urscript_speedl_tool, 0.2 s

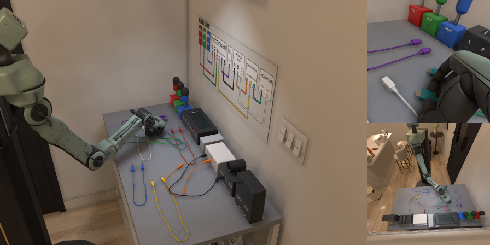R -197 1096 1686, -23 94 25, 72 -1 69, 7, tips 23 38 128, 24 73 130, 8 54 76, -13 51 67. Base. Camera 1894, -1 52 85, 100 1 0

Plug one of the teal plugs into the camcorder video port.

speedl(in_tool([0.008, 0.001, -0.023, 0.00, 0.00, 0.00]), a=5)
rq_move(255)
set_thumb([0.000, 0.000, 0.000])
set_index([0.000, 0.000, 0.000])
set_middle([0.000, 0.000, 0.000])
set_ring([0.000, 0.000, 0.000])
set_base([0.000, 0.000, 0.00])
